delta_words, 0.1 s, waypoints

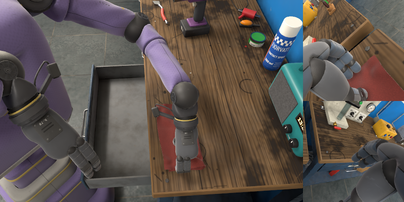R -155 476 219, 0 100 0, 75 0 -66, 83, tips 17 -11 104, 26 92 107, 7 92 107. L 79 709 302, 1 100 -3, -10 4 99, 28, tips 16 -18 105, 26 -61 106, 7 -61 106. Camera 1585, 0 81 59, 100 1 0

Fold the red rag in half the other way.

R right 0 tipaway 0 L left 1 down 3 away 1 tipaway 0 close 1t500500500i500500500m500500500
